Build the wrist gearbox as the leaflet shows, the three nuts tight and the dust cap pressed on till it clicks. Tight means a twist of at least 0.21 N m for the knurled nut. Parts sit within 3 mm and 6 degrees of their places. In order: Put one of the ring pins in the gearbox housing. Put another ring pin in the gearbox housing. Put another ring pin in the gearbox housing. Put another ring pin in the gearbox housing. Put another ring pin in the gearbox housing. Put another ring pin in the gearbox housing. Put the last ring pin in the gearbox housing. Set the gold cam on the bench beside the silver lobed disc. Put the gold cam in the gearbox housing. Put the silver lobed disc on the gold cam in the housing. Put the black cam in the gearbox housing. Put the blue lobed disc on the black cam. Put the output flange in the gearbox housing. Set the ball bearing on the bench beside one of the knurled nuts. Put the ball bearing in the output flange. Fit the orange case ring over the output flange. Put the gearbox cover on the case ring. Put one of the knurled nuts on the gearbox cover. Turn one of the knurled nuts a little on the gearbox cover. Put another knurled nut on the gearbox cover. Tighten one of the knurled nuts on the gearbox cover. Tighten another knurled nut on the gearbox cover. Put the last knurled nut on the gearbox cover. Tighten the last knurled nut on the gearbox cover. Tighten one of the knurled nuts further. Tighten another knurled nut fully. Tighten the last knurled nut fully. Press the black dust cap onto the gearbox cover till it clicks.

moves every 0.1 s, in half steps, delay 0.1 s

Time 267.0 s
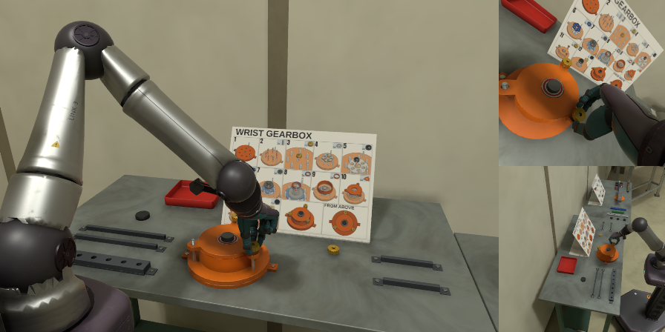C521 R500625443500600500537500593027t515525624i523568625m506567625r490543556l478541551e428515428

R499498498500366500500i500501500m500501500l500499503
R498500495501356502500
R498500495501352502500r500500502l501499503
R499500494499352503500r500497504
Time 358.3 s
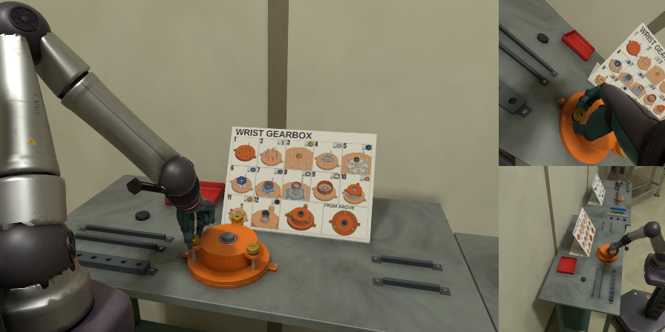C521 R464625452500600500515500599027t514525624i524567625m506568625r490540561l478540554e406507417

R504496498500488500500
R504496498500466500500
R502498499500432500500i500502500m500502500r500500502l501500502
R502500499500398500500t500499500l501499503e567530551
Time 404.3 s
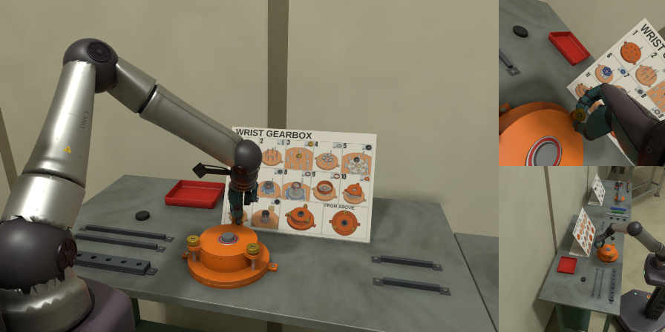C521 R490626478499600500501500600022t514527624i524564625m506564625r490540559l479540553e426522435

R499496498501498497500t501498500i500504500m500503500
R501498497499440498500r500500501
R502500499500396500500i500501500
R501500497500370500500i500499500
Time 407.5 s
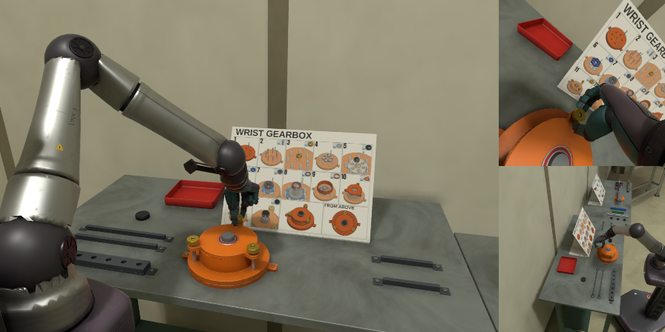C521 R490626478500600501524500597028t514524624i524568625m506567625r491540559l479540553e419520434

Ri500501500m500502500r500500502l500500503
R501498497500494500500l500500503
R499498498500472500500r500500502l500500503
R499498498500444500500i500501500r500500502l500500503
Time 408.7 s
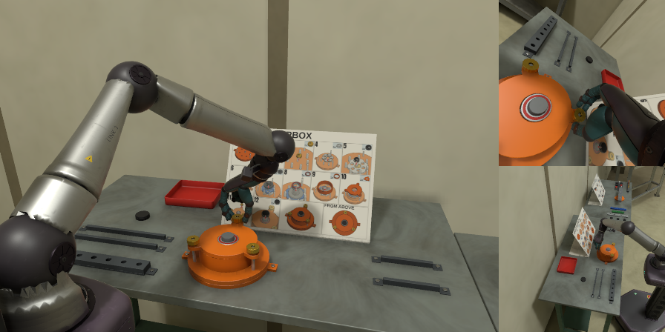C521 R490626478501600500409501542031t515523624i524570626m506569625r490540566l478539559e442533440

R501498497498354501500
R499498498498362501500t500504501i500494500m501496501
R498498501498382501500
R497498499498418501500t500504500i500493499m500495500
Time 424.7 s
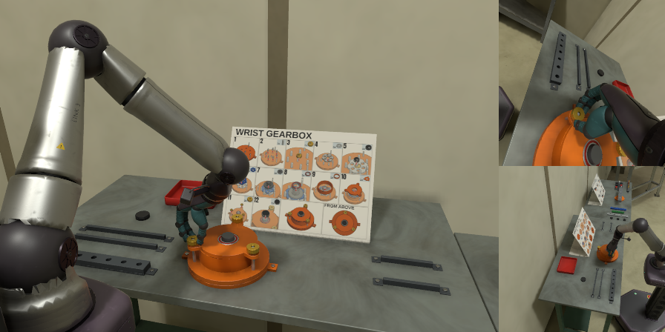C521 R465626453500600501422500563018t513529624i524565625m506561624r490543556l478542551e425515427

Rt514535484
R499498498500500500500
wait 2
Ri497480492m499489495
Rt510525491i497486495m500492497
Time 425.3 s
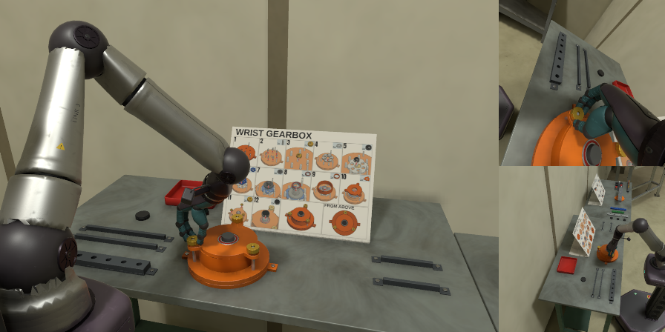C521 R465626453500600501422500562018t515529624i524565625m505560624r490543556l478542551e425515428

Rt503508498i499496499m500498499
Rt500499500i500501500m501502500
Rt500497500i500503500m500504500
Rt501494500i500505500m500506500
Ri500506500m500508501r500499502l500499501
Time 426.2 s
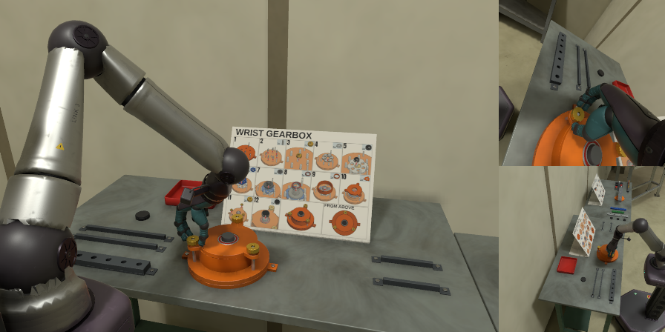C521 R464626453500600501422500562032t515523624i524570625m506570625r490541561l478539555e425515428

R494500492498454501500
R495500494500422500500
R498500495500400500500r500500501
R501498497500402500500r500500501
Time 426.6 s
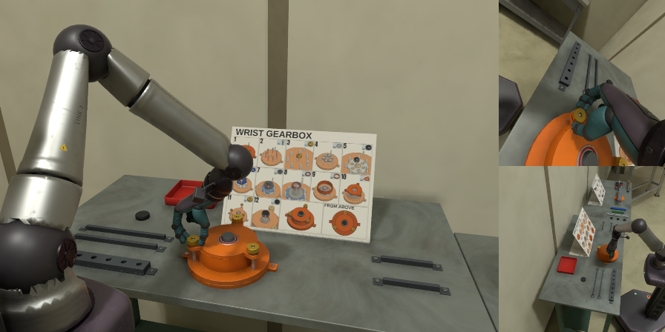C521 R464626452500600500407500538032t515523624i524570625m506570625r490540565l478539559e426516429

R501498497498418501500
R501498497500434500500
R501500497500448500500
R501500497500466500500
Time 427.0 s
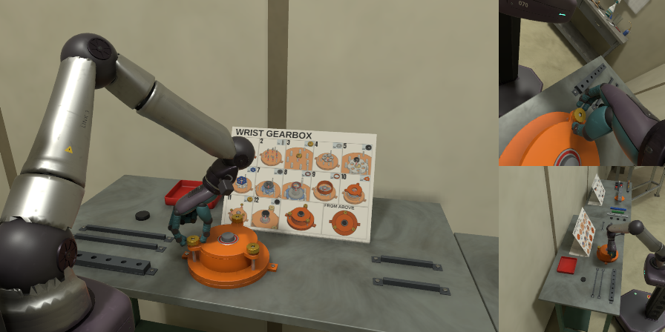C521 R464626452500600500401500488032t515523624i524570625m506570625r490540566l478539559e427521433

hold
hold
R499498498t500505500i500495500m500496500
hold
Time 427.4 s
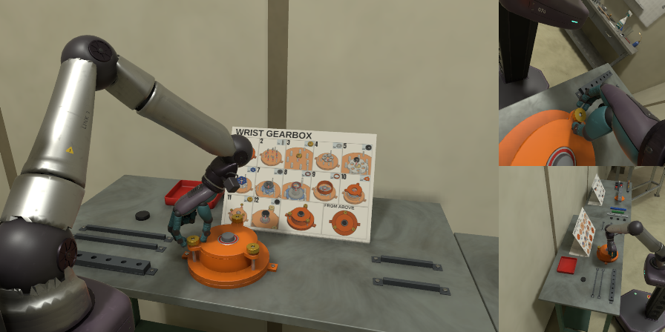C521 R464626452500600500402500480031t515523624i524570625m506570625r490540566l478539559e426521434

Rt500505500i500495500m500496500
Rt500499500i500495500m500496500
Rt500499500i500499500m500496500
Rt500503499i499499499m501500500
Rt501518496i498493498m500495498r500500499l501501499
Rt503529490i498487496m500490495r500500497l501501497
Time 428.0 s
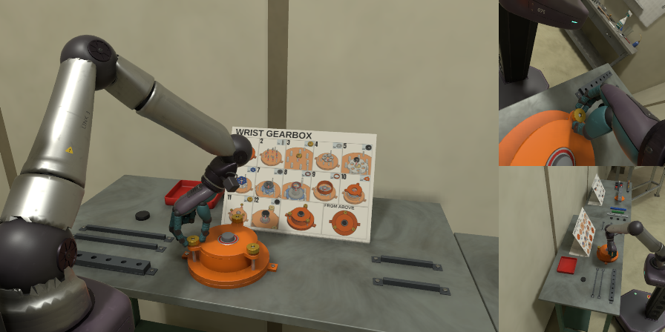C521 R464626452500600500402500480024t515526624i524565625m506565625r490540566l478539559e426521434

Rt502526491
Rt502525491i498487496m499489495r500500497l501500497
Rt502525491r500500497l500500498
Ri498487496l500500498
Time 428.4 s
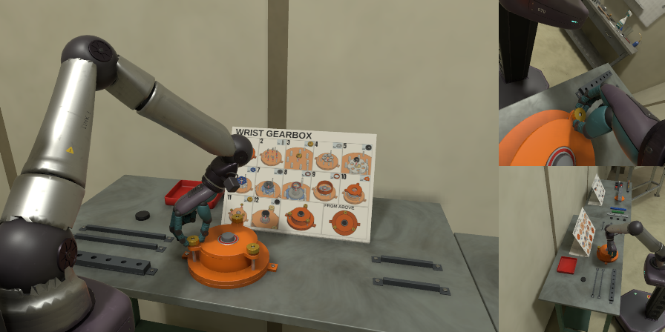C521 R464626452500600500402500480020t515529624i524564625m506564625r490540563l479540556e426521434

Rt503527490i498486495m500488495r500500497l500500498
Rt503530488i498484494m500487494l500501498
Rt504534485i497482493m500485493r500501497l500501498
R499498498500510500500i497483494l500501498
R499498498500524500500r500501498l500501498
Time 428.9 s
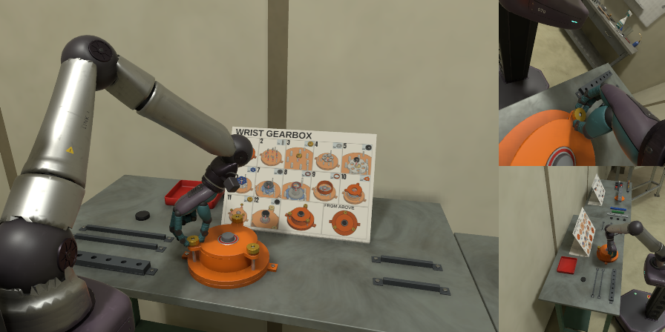C521 R464626452500600500402500480020t515529624i525563625m506564624r490540559l479541553e426521434

R499498498500536500500
R499498498501542502500
R499498498501542502500t506534485r499501499
R499498498500538500500
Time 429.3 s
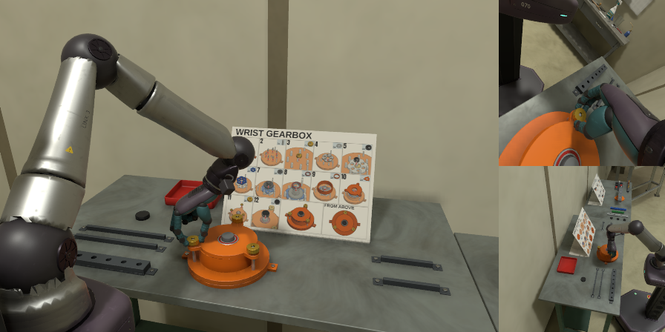C521 R464626452500600500400500499019t511529624i525562625m507565624r490541557l478542551e427520433

R500498500502534499500t510534486m499483493r499501499
R498498501502528499500
R498498501502522499500t513534485
R500498500500516500500
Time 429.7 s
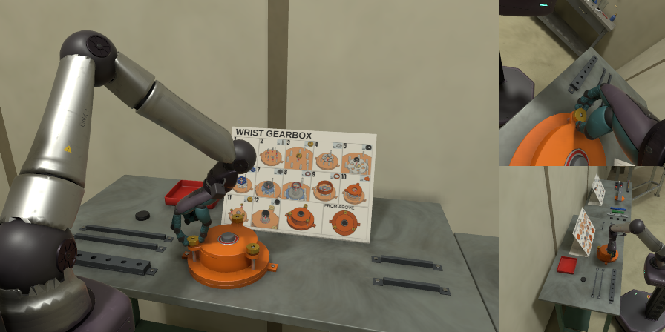C521 R464626452500600500401500517019t508529624i525561625m507565625r490542556l478542551e427519431

R501498502500512500500t516534485m498482492r500501500
R501498502500510500500
R499498498500500500500
Rt518535485i495485494
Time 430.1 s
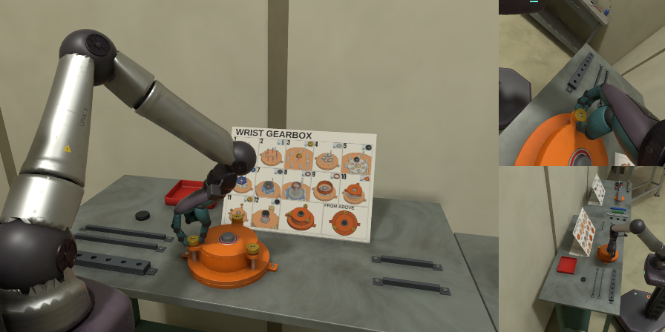C521 R464626451500600499403500522019t508529623i526561625m507566625r490543556l478542551e427518431

hold
Rt519535485
hold
Rt515528490i497488496m499486494
Rt506510498i499496499m500495498
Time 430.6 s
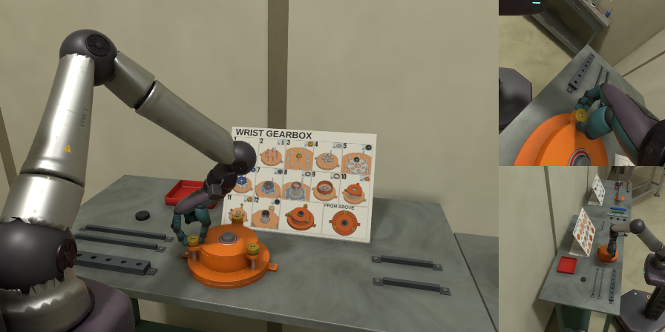C521 R464626451499600499402500520020t508529624i524562625m507566625r490543556l478542551e427519431

Rt500499500i500501500m500501500
Rt500497500i500503500m500503500
Rt501496500i500505500m500505500
R501500497t505492500i500509500m500508500r500498503l500499501
Rt506494500i500507500m500503500r500497504l501498505
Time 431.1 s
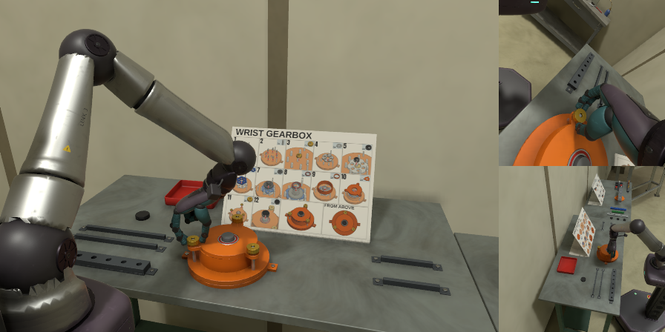C521 R464626452500600500402500521028t508525624i524566625m507570625r490543556l478542551e427518431

Rt505498500i499504500r500498506l500499504
Rt503501500l500499503
Rl500500502
Rr500500502
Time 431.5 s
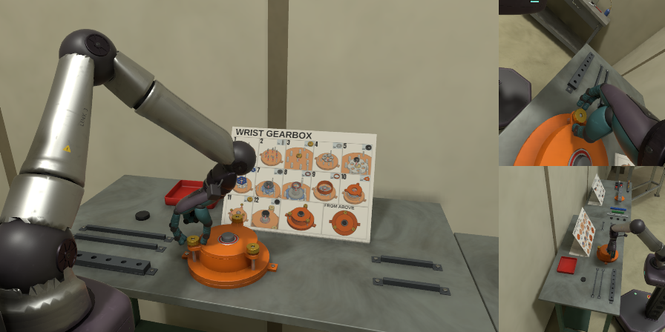C521 R464626451500600500402500521035t514521624i523572625m507572625r490540563l478540557e427518431

Rr500500502l501500502
Rr500500502
Rr500500502l500500502
Rr500500502l500500502
R501488497
R505466496
R525454493
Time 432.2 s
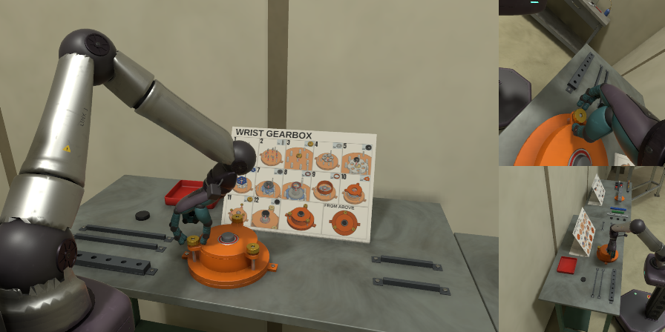C521 R464625451500600499402500521035t514521624i523572625m507572625r490540566l478539559e427518431

R559456484502502499500
R592470476500506500500
R611482469500508500500
R619494468500510500500
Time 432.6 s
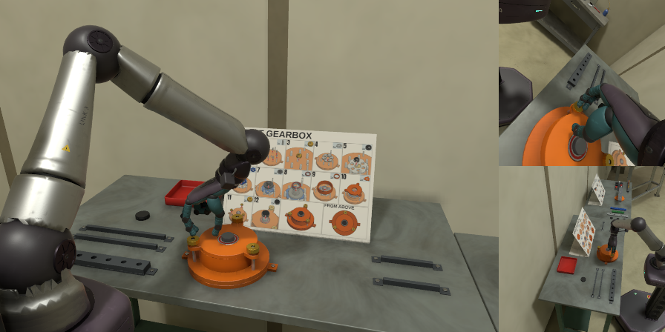C521 R474618449500600500403500523035t514521624i523572625m507572625r490540566l478540560e430517429

R619500468502510499500
R611512469500508500500
R593526473500506500500
R566538481
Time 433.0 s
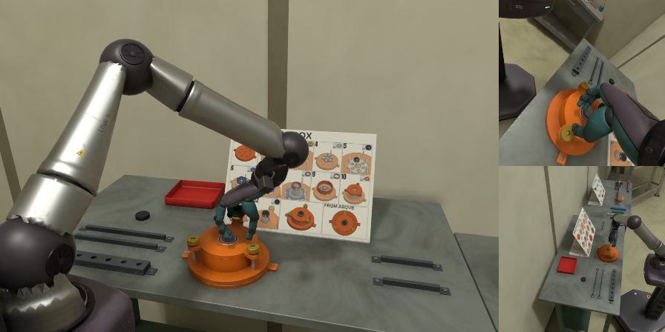C521 R495620444499600500404500528035t514521624i523572625m507572625r490540566l478540560e447525431

R536540488
R515532495
R503518497
hold
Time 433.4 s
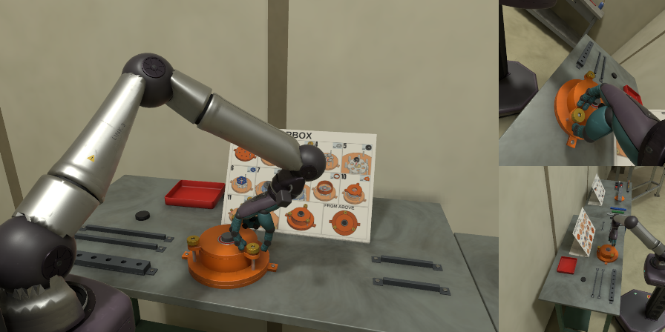C521 R500625443499600500404500529035t514521624i523572625m507572625r490540566l478540560e452529433

hold
Rt501504500i500496500m500495500
hold
Ri500496500m500495500
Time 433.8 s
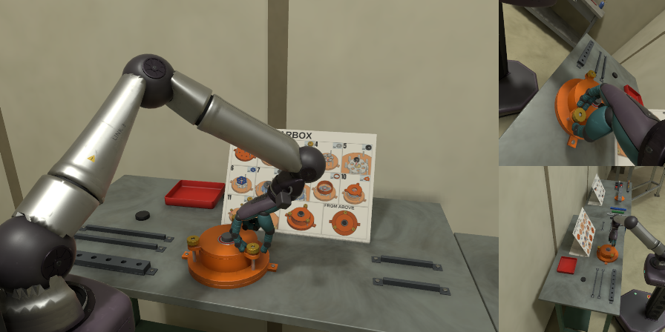C521 R500626443500600500404500529031t515523624i523570625m507569625r490540566l478540560e452529433

Rt500503500i500496500m500495500
Ri500496500m500495500
Rt500503500i500496500m500501500
Rt500498500i500498500
Rt501512497i499495498m499493497r500500499l501500499
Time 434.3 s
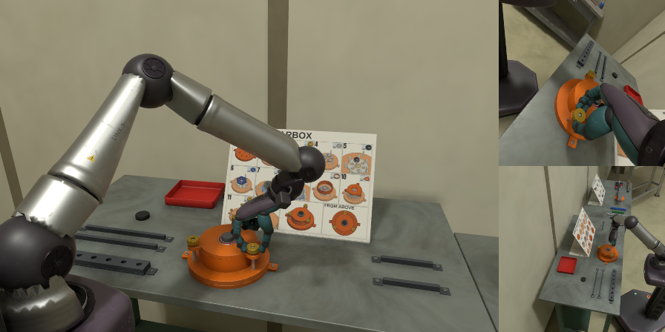C521 R499626443500600500404500529026t515525624i524565626m507567626r490540566l478540560e452529433

Rt502524493i498489496m499486495r500500497l501500497
Rt502520494i499490497m499488496
Rt502520494i499490497r500500497
Rt502522493i499489497m500488496r500500497l501500498
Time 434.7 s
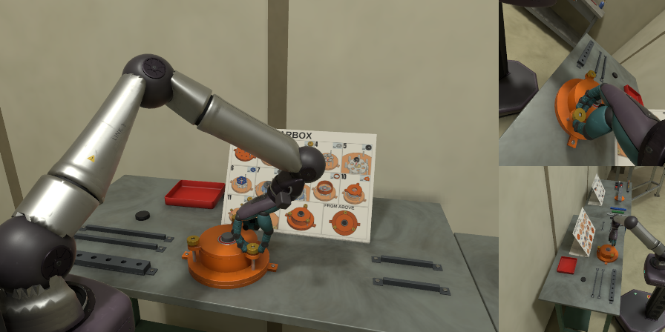C521 R499626443500600500404500529021t516528624i524564625m506565625r490540563l479540557e452529433

Rt501522493l501500498
Rr500500497l500500498
Rm499488495r500500497l500500498
Rt502525491i498487496m499486494l500500498
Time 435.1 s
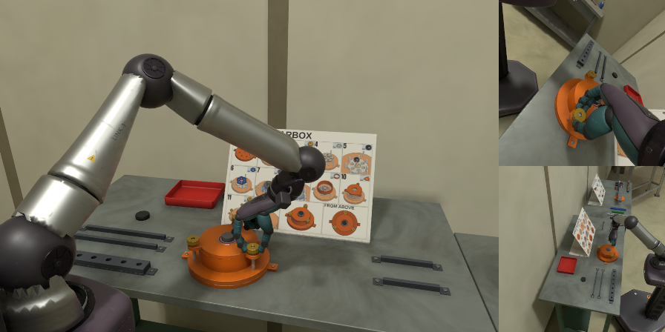C521 R499626443500600500404500529021t516528624i524564625m506565625r490540560l479540554e452529433

R499500498500502500500t502530488i497485495m499484493r500501497l500501498
R499500498500516500500t502531487i497484494m500484492l500501498
R499498498500530500500
R499498498502540499500r500501499l500501499
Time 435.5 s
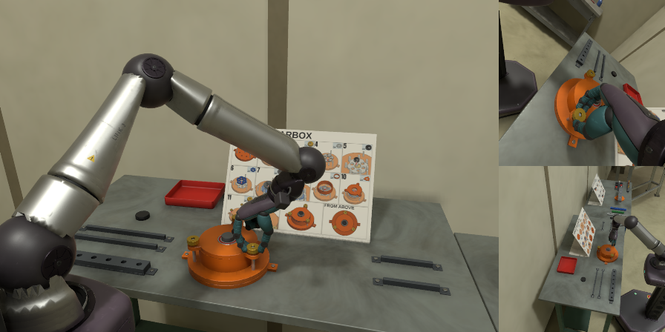C521 R499626443500600500406500533021t515528624i523564625m506564625r490541557l478541552e452529433

R500498500502542499500
R500498500502540499500
R500498500500534500500t506531488m498483493r500501499
R501498502500530500500
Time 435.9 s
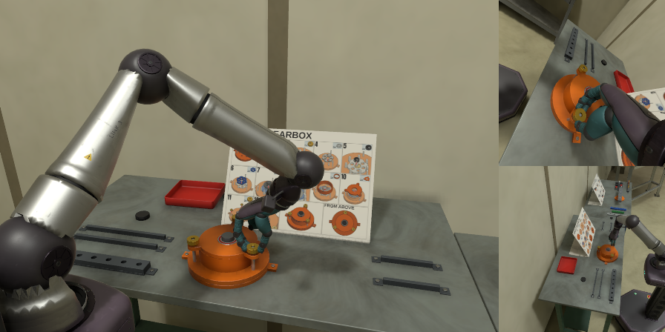C521 R499626442500600500417500556020t510529623i524563625m507565625r490542556l478541551e451527431

R501498502500526500500t509530488i498486495m498482492r499502499
R501498502501524497500
R501498502501522497500t512530488i497486495
R500498500500518500500
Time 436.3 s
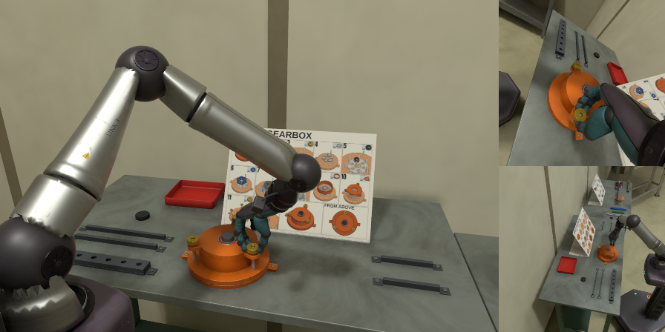C521 R499626442500600500425500566019t509529623i525562625m505564625r490543556l478542551e451526431

R500498500500512500500
R502498499500510500500t513531487
R502498499502508499500
R502498499502510499500
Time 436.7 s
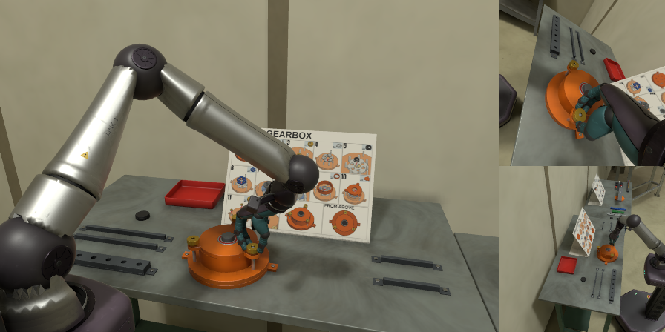C521 R499626442500600500429500571019t509529623i525563625m505564625r489543556l478542551e450525430

Rt515531487i496485494
R500498500499510498500
R500498500499508498500
R498498496500508500500i497482494m501487494
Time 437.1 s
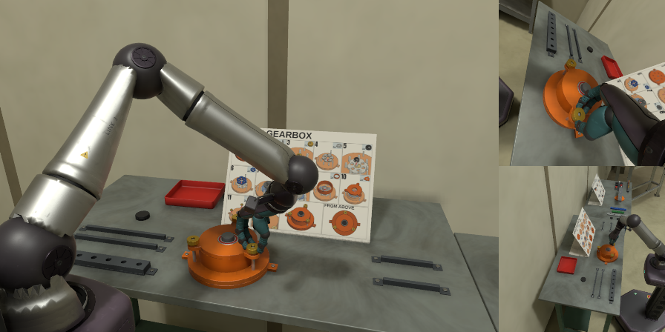C521 R500626443500600500432500574018t511529623i523564625m505561624r489543556l478542551e450525430

R498498495500508500500
R498498495500508500500
R496498495500510500500
R496498495500514500500
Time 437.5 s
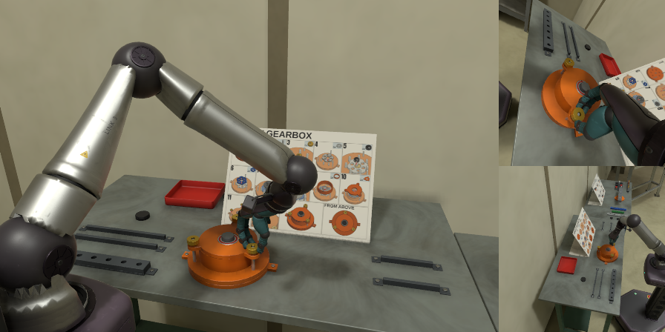C521 R500626443500600500435500576018t512529623i523565625m506561624r489543556l478542551e449524430

R496498495500518500500t514531486i497482493m499488494
R496498495500520500500
R496498495500520500500
R496498495500516500500
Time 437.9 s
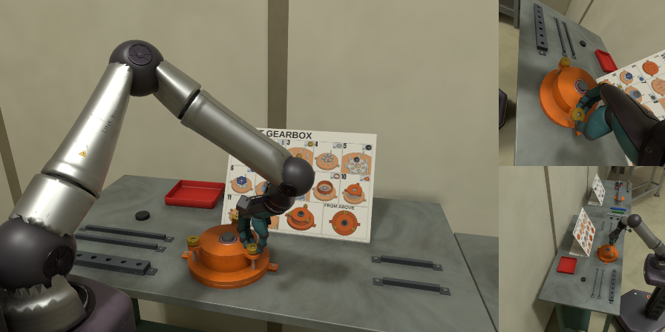C521 R500626443500600501444500583018t511530623i523565625m505561624r489543556l478542551e448523429

hold
Rt517531487i498481493
hold
hold
R499498498500500500500
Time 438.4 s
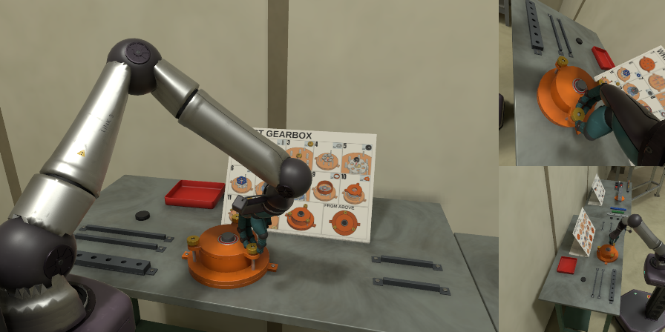C521 R500626443500600501446500584018t511530623i525564625m505561624r489543556l478542551e448522429

Rt518531486i496481492
hold
Ri496480492m500490496
hold
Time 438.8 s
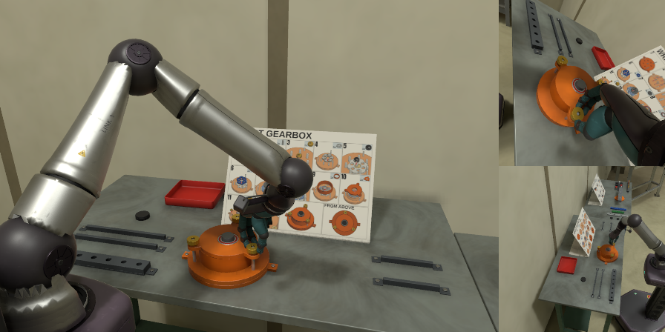C521 R501626444501600501446499584015t515530623i524566625m505556622r489543556l478542551e448523429

Ri497478492m501497499
hold
Rt511526489i497481493
Rt505511497i498492498m500499500
Rt500499500i500501500m499500500
Rt500497500i500503500m499502500
Rt501496500i500504500m500504500
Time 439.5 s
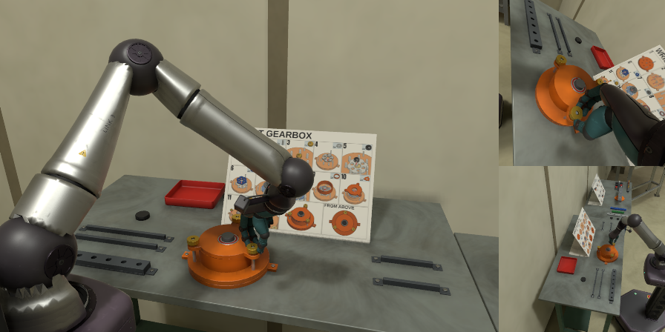C521 R501626444501600501446499584017t514529623i524567626m505556622r489543556l478542551e448523429

R491500495t501495500i500505499m501510501r500498504l500499502
Rt501495501i500503500m501513502r500499503l501498505
Rt500497501i500499500m502512502r500498507l500499504
R499500498500498500500t500500501m501506502r500500504
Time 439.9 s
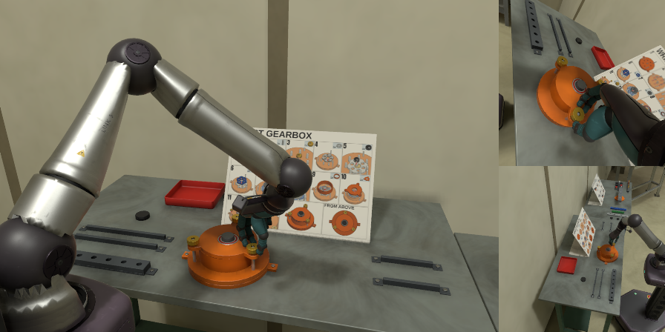C521 R500626443500600501447500585032t515523624i524572625m506568624r490542559l478540554e448522429

R499500498498484501500m500500501r500500504l500500502
R497500497498464501500r500500502
R496500495500432500500r500500502l501500502
R498498496500404500500m500499500l501500502
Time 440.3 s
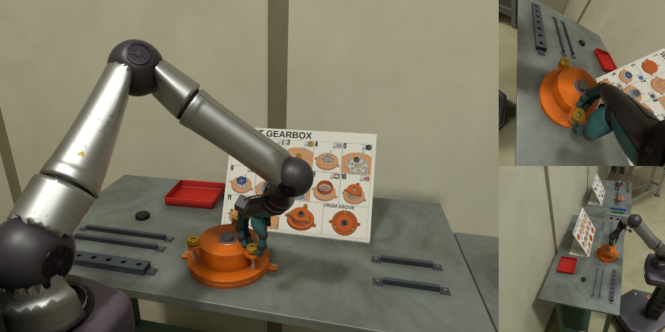C521 R500626443500600500440500580031t515524624i524570625m506571625r490541563l478540557e448523429

R500498496500400500500r500500501
R501498497500412500500r500499501
R499498498500430500500l500499501
R499500498500442500500r500499501
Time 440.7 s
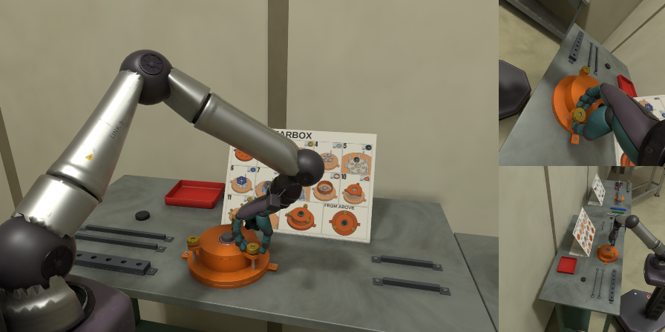C521 R500626443500600501406500535031t515524624i524570625m506570625r490541565l479540559e452529432

R499500498500460500500
hold
hold
Rt500504500i500497500m500496500
